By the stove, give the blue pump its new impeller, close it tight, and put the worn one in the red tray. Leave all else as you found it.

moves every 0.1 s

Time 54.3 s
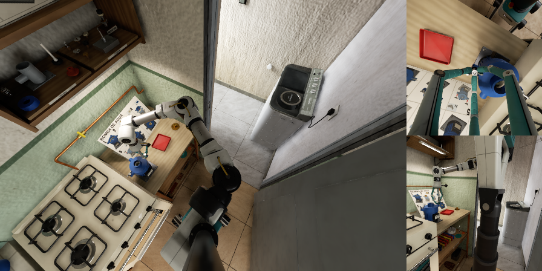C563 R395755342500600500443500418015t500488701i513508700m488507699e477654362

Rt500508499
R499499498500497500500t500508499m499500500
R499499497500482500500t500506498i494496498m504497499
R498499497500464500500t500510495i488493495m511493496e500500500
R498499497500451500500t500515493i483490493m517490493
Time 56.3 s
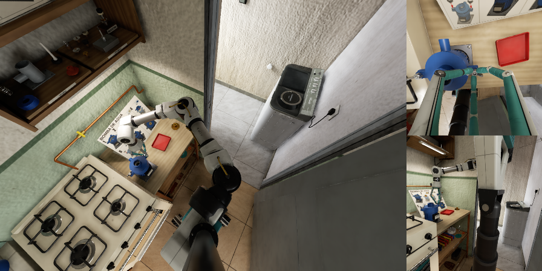C563 R395754341500600500587500549011t500490700i510507699m487506699e477655362

R502497499500443500500
R502497500500443500500
R502497500500443500500e500499500
R502497501500443500500i487493495m519494493
R501497501500443500500
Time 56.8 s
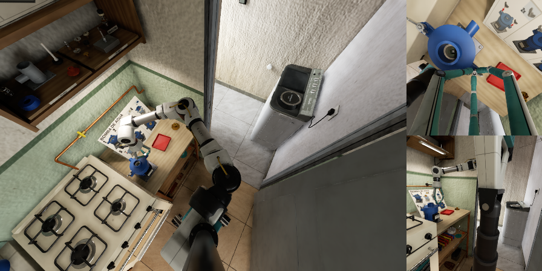C563 R395755341500600499524500597011t500490700i510507699m488506699e478657363

R501497501501443500500
R501496501501443500500
R500496501501443500500
R500496501500443500500
R500496501500443500500
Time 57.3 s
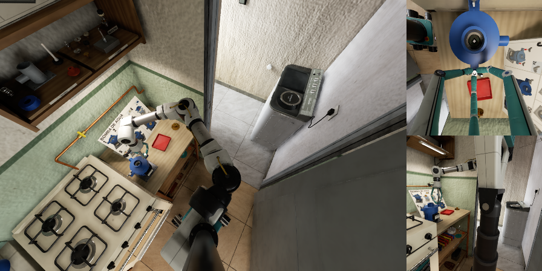C563 R395755341501600500445500584011t500490700i510506699m488506699e478658363

R500496501500443501500t499514495m520494492
R499496501500443501500
R499496501500443501500e502498501
R499496501501446500500
R499496500501461500500
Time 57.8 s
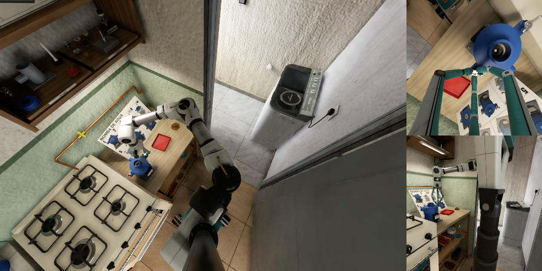C563 R395755342500600500402500519011t500490700i511506699m489507699e478657363

Rt499513496m518493493
R498496500500492501500
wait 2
Rt499513495m519492492
Rt500507498i492497498m510496497
Rt500501500i500500501m500500501
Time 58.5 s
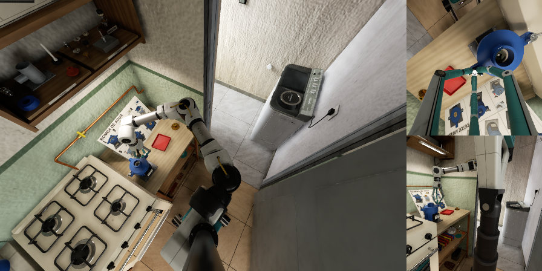C563 R395755342500600500400500507011t500490700i511506700m489506699e478657363

Rt500499500i501500500m499501500
Rt500499499i501501499m499501499
Rt500499499i502501499m499502499
Rt500499499i502502500m498502500
Rt500491499i507504500m493504500
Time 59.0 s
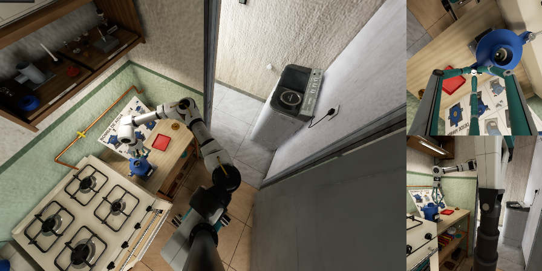C563 R395754342500600500400500507018t500485700i514507699m486508699e478657363

Rt500489499i506504500
Rt500490499i504503500m496502500
Rt500498500
R501496498500501499500t500502500
R501491498500503499500t500503501
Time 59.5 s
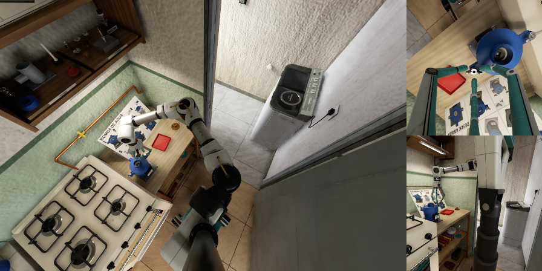C563 R395754342500600500400500508033t500475699i519511700m481511699e478657363

R500487498500505500500t500502500
R500485498500505500500
R501487499501516500500
R501491499501536500500
R500495498500554500500
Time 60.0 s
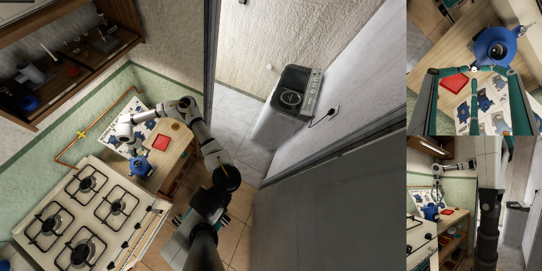C563 R395750342500600500403500526032t500478699i519511700m481511699e478655363

R500498498500564500500
R500499498500567500500e500499500
R500499498500568500500
R500499498500568500500
R500498498500568500500
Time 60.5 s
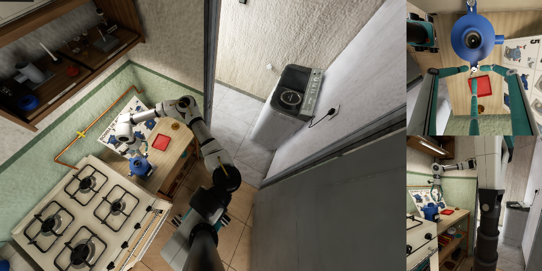C563 R395749341500600500464500593032t500478699i519511700m481511699e478654363

R500498498500568500500e500497500
R500499498500568500500
R500499498500569500500
R501499499500569500500
R501499499500569500500
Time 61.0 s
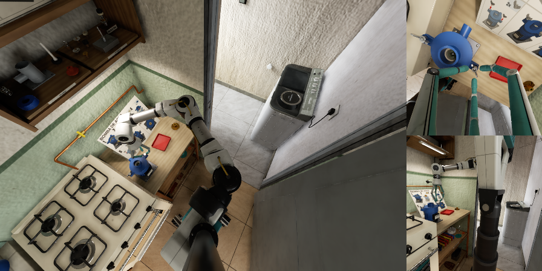C563 R395749341500600499558500582032t500478699i519511700m481511699e478653363

R501499499501568500500
R501499498500568500500e499497500
R500499498500568500500
R500498499500569500500
R500499499500569500500
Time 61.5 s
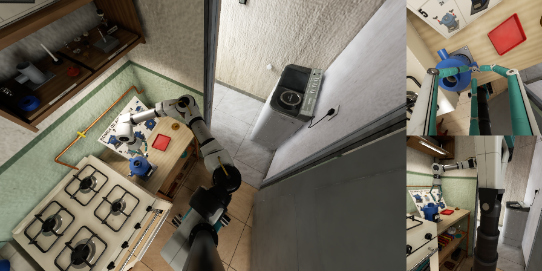C563 R395750341500600499600500498032t500478699i519511700m481511699e478652363

R500499499500568500500
R500499498500568500500
R501499498500568499500
R501499499500569499500
R500499499500569500500
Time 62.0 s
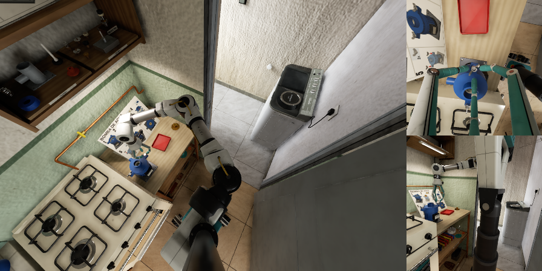C563 R395750342500600499554500416032t500478699i519511700m481511699e478652363

R500499499500569500500
R500498498500568500500
R500498498500568500500
R500498498500559500500
R500499498500542500500
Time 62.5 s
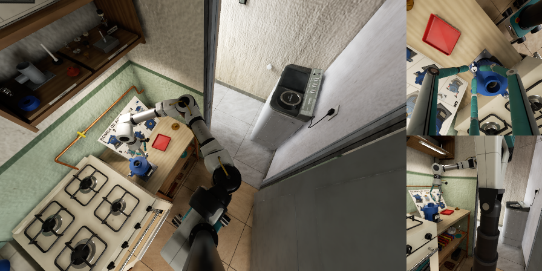C563 R395750342499600500462500408032t500478699i519511700m481511699e478652363

R500502498500524500500
R500508498
R500513498
R500516499e494500498
R500514499
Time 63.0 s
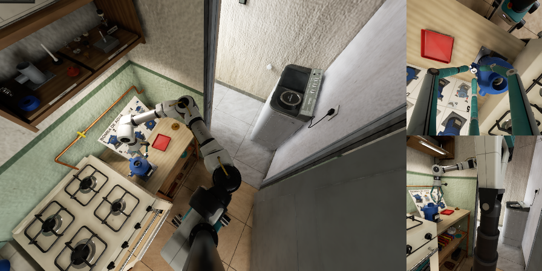C563 R395753342499600500443500418032t500478699i519511700m481511699e477653363

hold
hold
hold
hold
Rt500504500i496497500m503498500
hold
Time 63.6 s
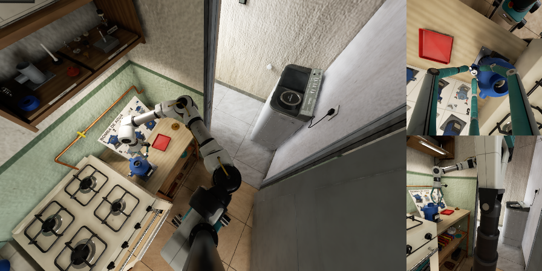C563 R395755342499600500443499418030t500478699i519511700m481511699e476652362

Rt500504500i496497500m503498500
Rt500504500i495498500m503498500
Rt500504500i495498500m503498500
Rt500504500i495498500m503498500
Rt500504500i496497500m503498500
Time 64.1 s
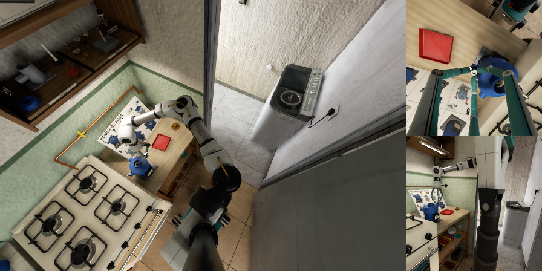C563 R395755342499600500443499418016t500486700i511507700m486507699e476652362

Rt500499500i500500499m503498500
Rt500499500i500500499m504498500
hold
Rm504498500
Rm505498500
hold
Rt500504499i496497499m505498498
R501499498500497499500t500508497i490494496m511495495
R501499498500479499500t500513496i484491494m516492493
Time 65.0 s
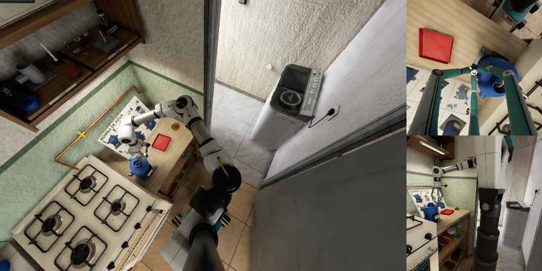C563 R394755342500600500445500417013t500487699i511507699m489505700e476652362

R500499498500459500500t500507498i489494496m512494495
R500498498500444500500t500507498i490493496m513495495
R500498499500438500500i492492496m513497496
R500498499501436500500m513498496
R500498499500435500500
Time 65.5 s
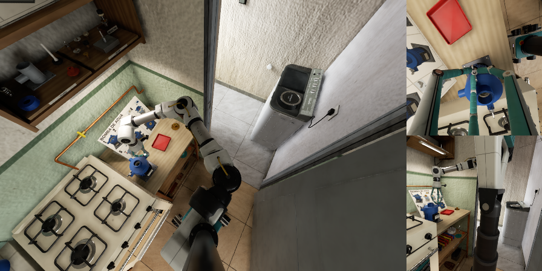C563 R394755342500600500521500402012t500487699i511508699m489503699e476654362

R501498499500434501500t500506498i491491496m513498496e501502501
R501498499500434500500
R501497499500435501500
R501497499500435500500t500507498i489489495m515497495
R501498499500435500500t500508497i488488494m517497494
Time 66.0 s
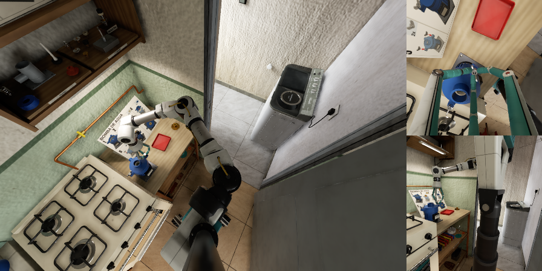C563 R395755341500600499591499459012t500488699i510508699m489504700e477654363

R500497499501435500500t500509497i486487494m519496493
R500497500501435501500e500500500
R500497500500434501500m518497493
R500497500500434501500
R500497499500435500500
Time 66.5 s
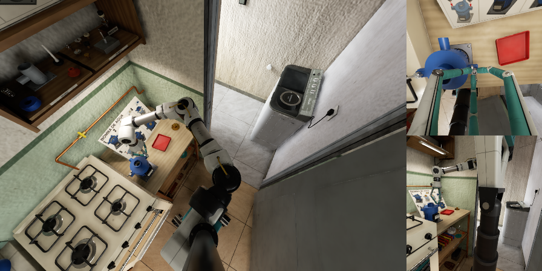C563 R395756341500600499587500549011t500488698i510507699m489504699e477656363

R499496499500435500500
R499496499500435500500i487487493m519498494
R499496499500434501500
R499496499500434501500
R499496499500434501500
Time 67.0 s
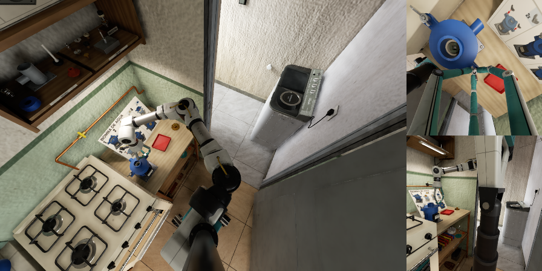C563 R395756341501600500512500599011t500488699i511507699m490504700e478657363

R499496499500435500500
R499496498500435500500e499499500
R499496497500435500500
R499497497500435501500i483490493m516496494
R499497497500435500500i482492493m514495494
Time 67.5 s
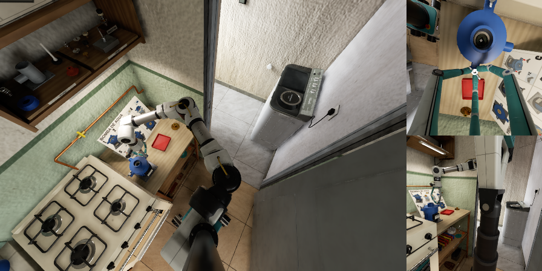C563 R395754342500600500427500569012t500488698i514505699m493507699e478656363

R499498497500434500500
R499498497500438500500i481493493m513493494
R499499497500455500500
hold
R500499497500491500500i481490492
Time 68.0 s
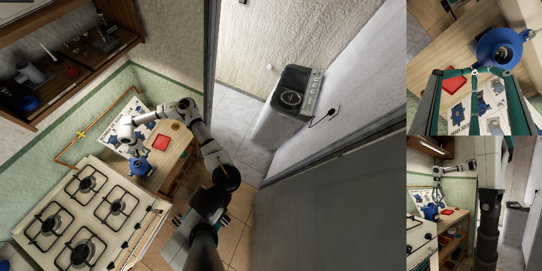C563 R395754342500600501400500509011t500488698i512507699m491506699e478657363

hold
hold
hold
R500497497
R500496497
R500494497
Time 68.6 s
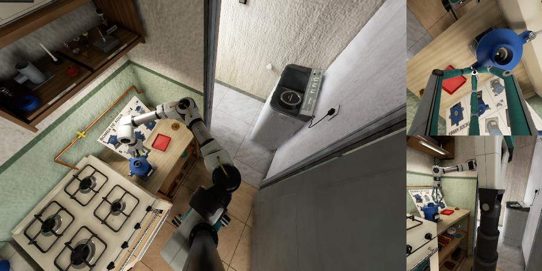C563 R395754342500600501400500508011t500488698i512507699m491505699e478657362

R500494497
hold
Rt500504499i487494495m510497497
hold
Ri486493494
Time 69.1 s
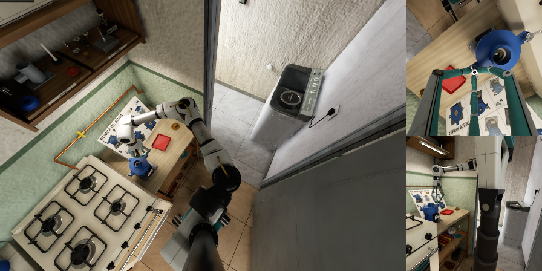C563 R395753341500600500400500508012t500487699i512507699m491505699e478656363

hold
hold
R500494499
R501489499
R501485499
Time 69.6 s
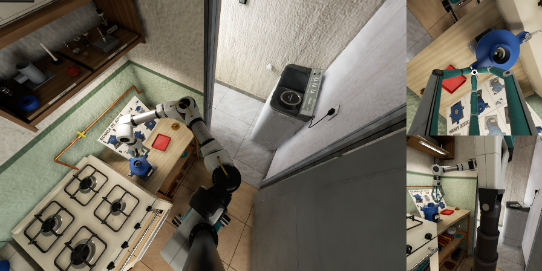C563 R395751342500600500400500508012t500487699i511507699m491505699e478656363

R501485499
R501489499e502493501
R500493499
hold
hold
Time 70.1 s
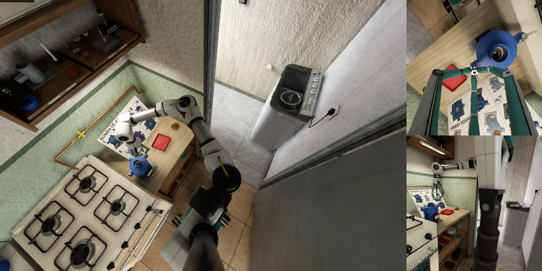C563 R395747342500600500400500508012t500487699i511507699m491505699e479653363

hold
R502497499500519500500
R504495499500539500500
R507492501500555500500
R510491502500560500500t500506498i485493494m511497496
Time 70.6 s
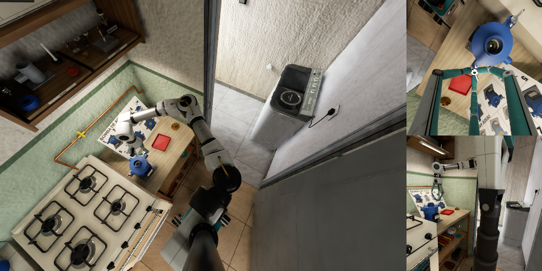C563 R397746342500600500413500549012t500487699i511507699m491505699e480652364

R513492503500561500500t500507497i484492493m513497495
R516493504500561500500t500508497i482491492m515496494
R519496505500562500500t500508497i482490492m516495494
R520499506500562500500e519494506
R522502506500562500500
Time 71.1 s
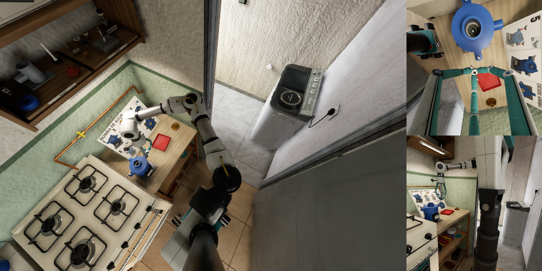C563 R404745344500600500482500598011t500488698i511508699m491505699e486651366

R522503506500561500500m515496495
R523504506500561499500
R523504506500562499500
R522504506500562499500e522499506
R520505505500562500500
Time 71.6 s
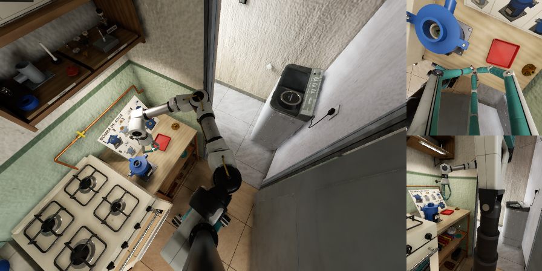C563 R413747347501600499565500576011t500488698i511508699m491505699e494650369

R517505504500562500500
R514507503500562500500
R510508501500561499500e509502502
R507510500501561499500
R505512499501562499500
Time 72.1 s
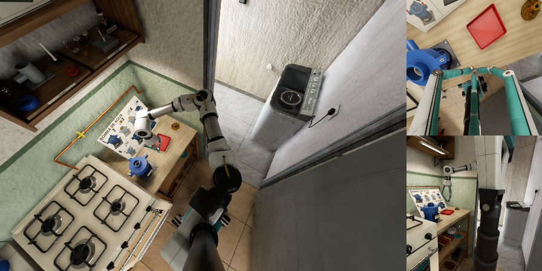C563 R417750349500600499600500499011t500488698i511508699m491505699e499650370

R504515498501562500500
R503518499500562500500
R503521499500562500500e500509500
R503523499500562500500
R502523498501561500500
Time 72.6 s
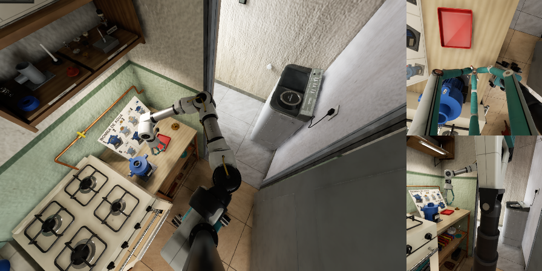C563 R418760349500600499562499421011t500488698i511508699m491505699e499654370

R502523498501561500500
R501521498501561500500
R500519499500562500500e497510499
R500519498500562500500
R500519498500562501500
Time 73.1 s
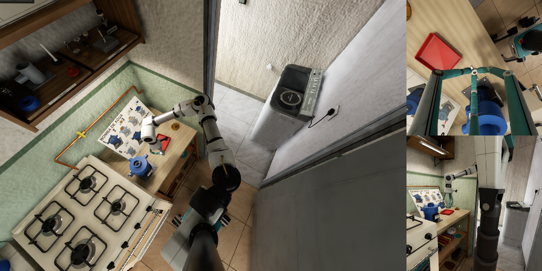C563 R418769349500600500479500402011t500488698i511508699m491505699e497658369

R500519498500562500500
R500519498500562500500e498511499
R499518499500558500500
R500519499501542500500
R500519499
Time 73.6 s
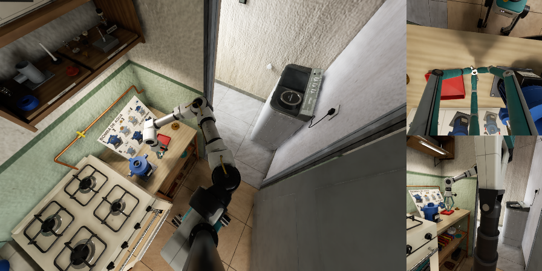C563 R419776349500600500416500445011t500488698i511508699m491505699e495662369

R500520498t500505499i485491493m513497496
R500519498t500503500i488492495m510499497
R500518498500501500500
R501516499i485492494
R501512499t500505498
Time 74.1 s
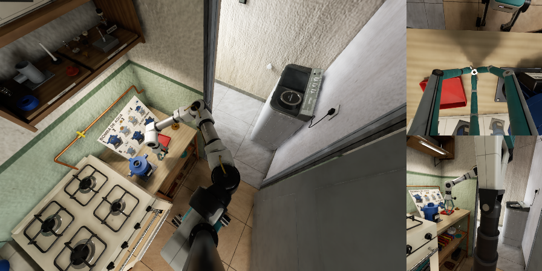C563 R418784349500600500414500449012t500487699i512507699m491505699e493667367

R501509500
hold
R500501499
hold
hold
R500503498
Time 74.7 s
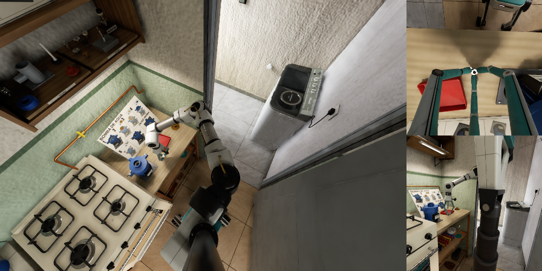C563 R419786349500600500414500449012t500487699i511507699m491505699e493668367

R500507498
R500510498
R500510499
R501508499
R501505499
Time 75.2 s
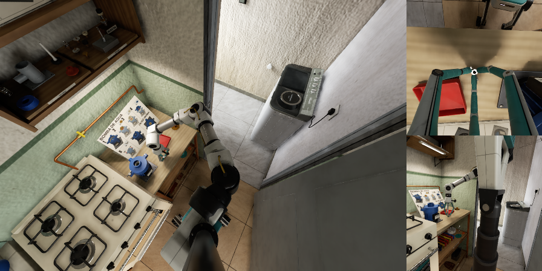C563 R419791349500600500414500449012t500487699i511507699m491505699e492670367

R501504499
R500503499
R500502499
hold
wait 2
R500499498m509498497
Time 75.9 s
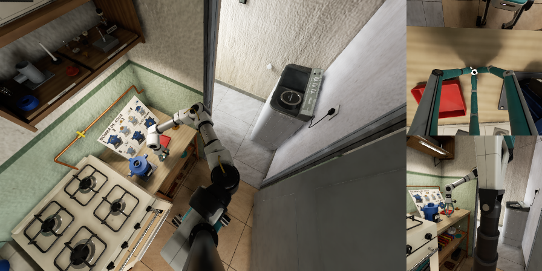C563 R419792349500600500414500449012t500487699i511507699m491505699e492671366

R500500498
R500501498
R501501498
hold
R501500499
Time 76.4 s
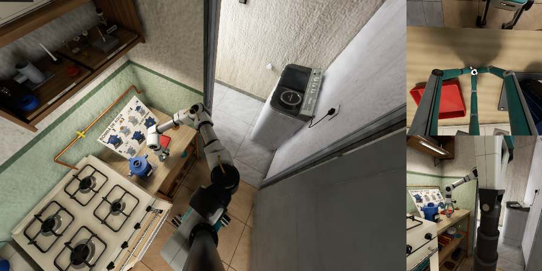C563 R419793349500600500414500449012t500487699i511507699m490505699e492672366

hold
R500499499
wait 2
Rt500502499i493496497m505499498
Rt500501500i500500501m500500501
Rt500499500i501500500m499501500
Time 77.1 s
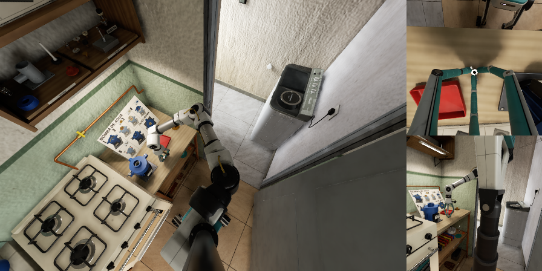C563 R419793349500600500414500449013t500486699i512507699m490505699e492672366

Rt500498500i501501500m499501500
Rt500497500i501501499m498501499
Rt500497500i502501500m498502500
Rt500494500i506503500m492505500
Rm493505500
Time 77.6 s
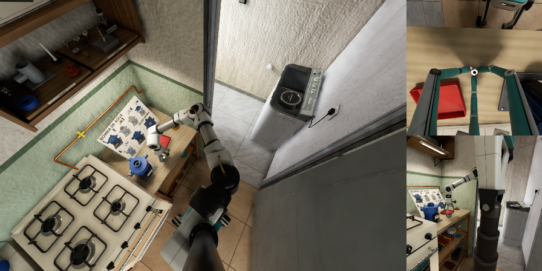C563 R419793349500600500414500449022t500482699i516509699m486507699e492672366

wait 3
Rt500499500
hold
hold
R501493499
R501487498e503491502
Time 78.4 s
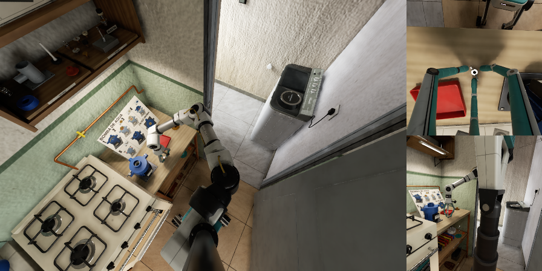C563 R419792349500600500414500449032t500477699i519511699m481511699e492672366

R501477499
R501469498
R500461498
R501454496
R500449496
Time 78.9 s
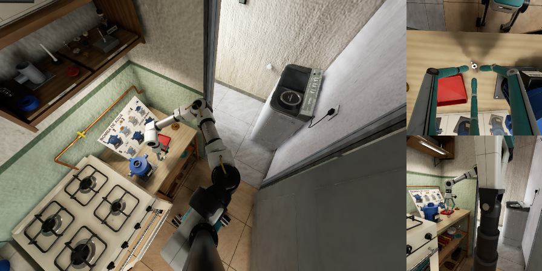C563 R419779349500600500414500449032t500477699i519511699m481511699e495665368

R500447496
R499448496
R499450497e508476503
R499455497
R498459496500499500500
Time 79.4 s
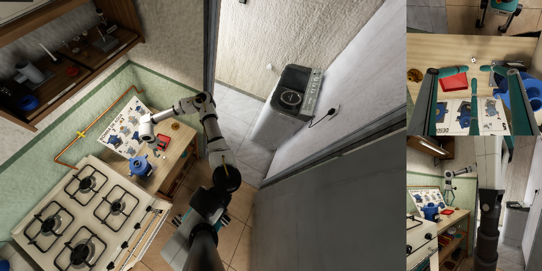C563 R419758348500600501414500449032t500477699i519511699m481511699e499654370

R493464492500493500500
R486467486500487500500
R475470478500481499500
R467472472500479499500
R462476466500479500500
